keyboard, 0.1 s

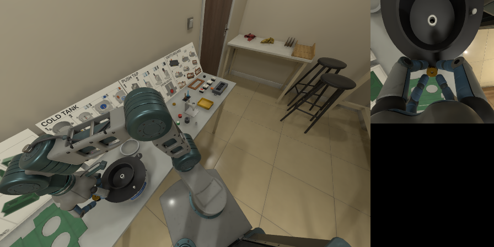R -345 542 91, 0 100 -1, -1 -1 -100, 33, tips 0 -26 157, 26 0 158, 0 26 157, -26 0 158. Base. Camera 680, 0 77 64, 100 0 0

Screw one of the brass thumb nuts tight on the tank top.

> q11
